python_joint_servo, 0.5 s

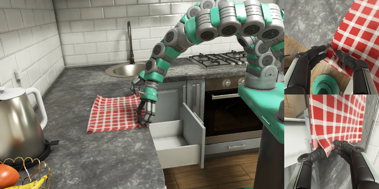R joints -13 12 10 26 34 -1 -58, 774 -96 878, 63 21 -74, 71 23 67, 9, tips 0 -14 145, 12 13 146, -12 13 146. L joints -42 11 28 20 93 -23 -8, 704 229 870, 27 45 -85, 61 -76 -22, 24, tips 0 20 144, 12 -22 147, -12 -20 147. Camera 598 1084 1324, 11 -93 -36, -99 -9 -6
right.servo_j([-0.228, 0.208, 0.182, 0.457, 0.590, -0.013, -1.014])
right.gripper.move(0.009)
right.move_thumb(0.000, -0.014, 0.145)
right.move_index(0.012, 0.013, 0.146)
right.move_middle(-0.012, 0.013, 0.146)
left.servo_j([-0.725, 0.191, 0.497, 0.347, 1.629, -0.396, -0.147])
left.gripper.move(0.024)
left.move_thumb(0.000, 0.020, 0.144)
left.move_index(0.012, -0.022, 0.147)
left.move_middle(-0.012, -0.020, 0.147)

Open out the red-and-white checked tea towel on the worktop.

right.servo_j([-0.226, 0.197, 0.205, 0.473, 0.564, -0.026, -1.028])
right.gripper.move(0.017)
right.move_thumb(0.000, -0.018, 0.145)
right.move_index(0.012, 0.017, 0.147)
right.move_middle(-0.012, 0.016, 0.147)
left.servo_j([-0.712, 0.182, 0.508, 0.359, 1.588, -0.398, 0.002])
left.gripper.move(0.054)
left.move_thumb(0.000, 0.041, 0.146)
left.move_index(0.012, -0.030, 0.146)
left.move_middle(-0.012, -0.031, 0.146)
